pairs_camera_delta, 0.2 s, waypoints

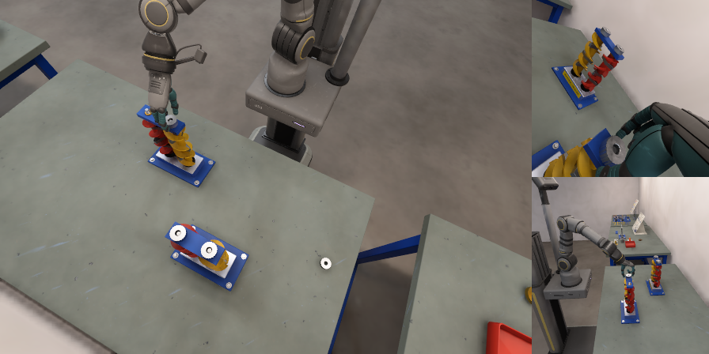R -235 -142 585, -8 41 91, -25 88 -42, 26, tips 13 13 105, 13 66 106, 6 36 62. Base. Camera 1502, 8 -42 -90

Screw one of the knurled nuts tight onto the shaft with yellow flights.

position x=+0 y=+2 z=-1 rotation rx=+1.9 ry=-12.4 rz=-27.1 grip=+1 thumb thumb_x=+1 thumb_y=+0 thumb_z=+0 index index_x=+0 index_y=+0 index_z=+0 middle middle_x=+0 middle_y=+0 middle_z=+0 | base forward=+0 left=+0 turn_left=+0.0
